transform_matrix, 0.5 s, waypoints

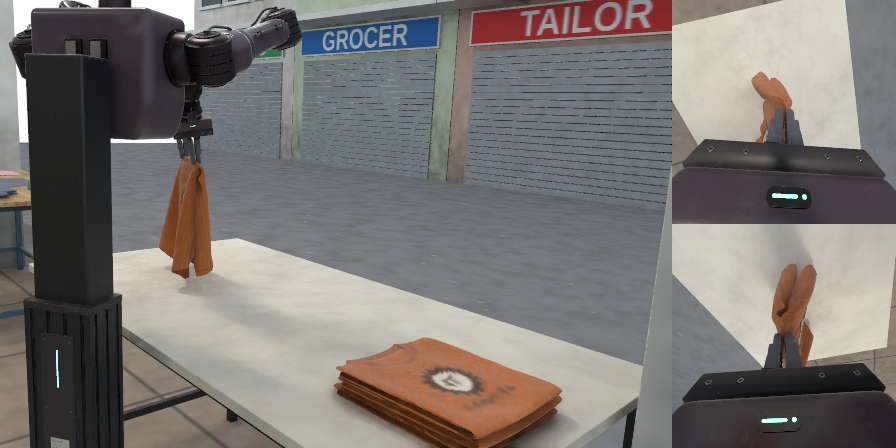R 425 -2 383, 28 2 -96, -58 80 -16, 4. L 595 128 382, 28 2 -96, 58 -80 16, 3. Base. Camera -1174 -839 524, 95 24 -18, 25 -97 5
right matrix: -0.763 -0.580 0.285 0.425 -0.600 0.800 0.020 -0.002 -0.239 -0.155 -0.958 0.383; gripper: 0.004
left matrix: 0.764 0.579 0.284 0.595 0.600 -0.800 0.018 0.128 0.237 0.157 -0.959 0.382; gripper: 0.003
base: 0.000 0.000 0.000

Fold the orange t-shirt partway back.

right matrix: -0.764 -0.579 0.285 0.424 -0.599 0.801 0.023 -0.005 -0.242 -0.153 -0.958 0.383; gripper: 0.000
left matrix: 0.758 0.587 0.285 0.596 0.608 -0.794 0.020 0.126 0.238 0.158 -0.958 0.383; gripper: 0.006
base: -0.016 -0.017 -0.166
